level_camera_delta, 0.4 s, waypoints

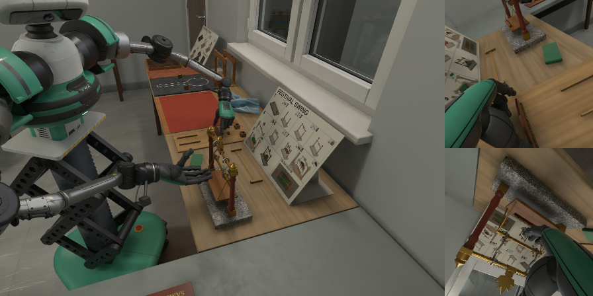R -58 511 638, 86 -42 29, 34 89 29, 96, tips 15 -25 116, 21 119 117, 4 119 118, -12 119 114, -28 113 96. L -12 656 1083, -25 96 -8, -32 0 95, 72, tips 15 12 123, 15 -106 124, 6 -44 75, -10 -40 66, -21 -39 59. Base. Camera 697, 1 58 82, 100 -1 0

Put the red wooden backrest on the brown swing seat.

R500500500t500500500m500500500l499503497 L500509501500500500499t500499500i500500500m500500500r500500500l500500500 B500500500
